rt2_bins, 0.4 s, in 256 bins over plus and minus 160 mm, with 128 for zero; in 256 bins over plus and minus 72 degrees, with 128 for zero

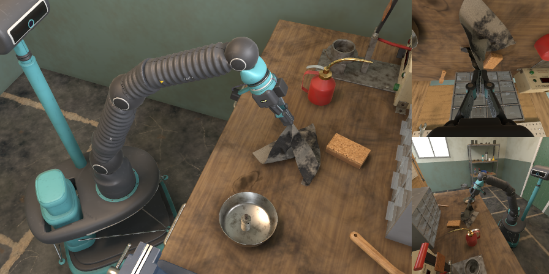R 554 -385 993, 43 -33 -84, 65 76 3, 1. Camera 135 -962 1804, 19 59 -78, 93 -37 -5

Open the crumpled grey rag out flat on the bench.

0 128 128 128 128 128 128 255
